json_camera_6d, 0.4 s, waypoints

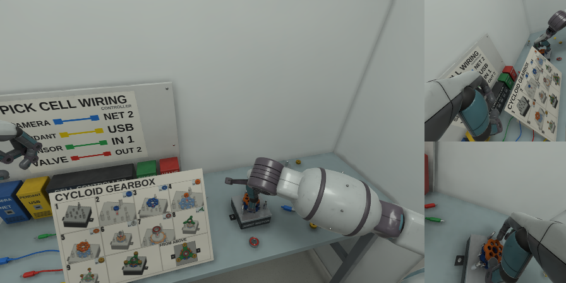R 148 212 778, 1 83 56, 21 -55 81, 31, tips 24 23 136, 24 93 137, 9 56 79. L -449 72 477, 0 83 55, -41 50 -76, 8, tips 24 -38 133, 26 -79 136, 9 -54 93. Base. Camera 1552, 0 -83 -56
{"right": {"position": [0.148, 0.212, 0.778], "rotation": [-0.978, -0.107, 0.178, 0.207, -0.546, 0.812], "gripper": 0.031, "thumb": [0.024, 0.023, 0.136], "index": [0.024, 0.093, 0.137], "middle": [0.009, 0.056, 0.079]}, "left": {"position": [-0.449, 0.072, 0.477], "rotation": [0.910, 0.228, -0.346, -0.414, 0.505, -0.757], "gripper": 0.008, "thumb": [0.024, -0.038, 0.133], "index": [0.026, -0.079, 0.136], "middle": [0.009, -0.054, 0.093]}, "base": [0.000, 0.000, 0.000]}

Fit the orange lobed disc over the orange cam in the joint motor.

{"right": {"position": [0.148, 0.214, 0.779], "rotation": [-0.977, -0.106, 0.185, 0.212, -0.553, 0.806], "gripper": 0.016, "thumb": [0.024, 0.027, 0.136], "index": [0.024, 0.088, 0.136], "middle": [0.009, 0.055, 0.079]}, "left": {"position": [-0.449, 0.072, 0.477], "rotation": [0.910, 0.228, -0.346, -0.414, 0.505, -0.757], "gripper": 0.008, "thumb": [0.024, -0.038, 0.133], "index": [0.026, -0.078, 0.136], "middle": [0.009, -0.055, 0.092]}, "base": [0.000, 0.000, 0.000]}
